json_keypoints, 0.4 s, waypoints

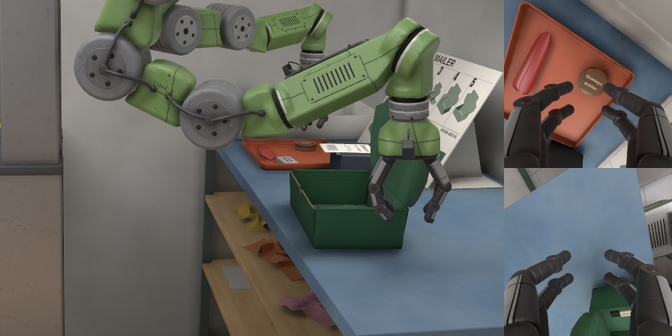R 465 -311 126, 11 0 -99, -92 38 -10, 45, tips 18 -30 147, 18 31 146, -18 31 146, -18 -30 147. L 544 520 76, -1 -1 -100, 87 50 -1, 40, tips 18 28 147, 18 -28 147, -18 -28 146, -18 28 147. Base. Camera -69 -1469 531, 22 94 -27, 97 -22 5
{"right": {"points": [451.6, -311.3, 245.0, 494.6, -323.1, 129.0, 435.0, -298.8, 122.5], "thumb": [18.4, -30.2, 146.6], "index": [18.4, 30.6, 146.5], "middle": [-18.4, 31.2, 146.3], "ring": [-18.4, -29.9, 146.7]}, "left": {"points": [545.3, 520.8, 196.0, 570.4, 535.0, 75.6, 518.1, 504.7, 76.3], "thumb": [18.1, 28.3, 146.6], "index": [18.4, -28.1, 146.7], "middle": [-18.4, -27.8, 146.3], "ring": [-18.4, 28.1, 146.6]}, "base": [0.0, 0.0, 0.000]}

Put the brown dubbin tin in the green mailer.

{"right": {"points": [451.9, -311.0, 245.1, 494.6, -322.9, 129.0, 435.1, -298.6, 122.6], "thumb": [18.4, -30.8, 146.2], "index": [18.4, 30.2, 146.4], "middle": [-18.4, 31.2, 146.2], "ring": [-18.4, -29.4, 146.7]}, "left": {"points": [546.8, 527.5, 186.9, 573.9, 542.8, 67.1, 521.2, 512.9, 66.7], "thumb": [18.1, 28.6, 146.5], "middle": [-18.4, -27.5, 146.2], "ring": [-18.4, 28.2, 146.6]}, "base": [0.1, 0.0, 0.000]}
